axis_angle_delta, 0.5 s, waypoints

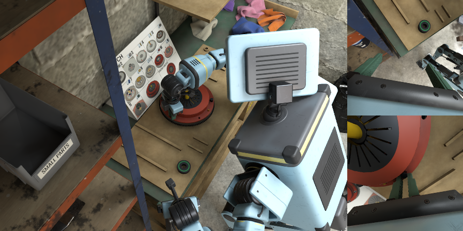R 538 47 71, 0 0 -100, -88 48 0, 14. L 289 398 154, 33 -35 -88, -72 -70 0, 110. Base. Camera 89 724 1237, 31 -48 -82, -84 -55 0

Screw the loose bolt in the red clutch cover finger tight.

right position: -0.1 0.1 0.0; rotation: 0.00 0.04 1.00 0.8; gripper: 2.9
left position: 0.0 0.0 0.0
base: 0.0 0.0 0.0
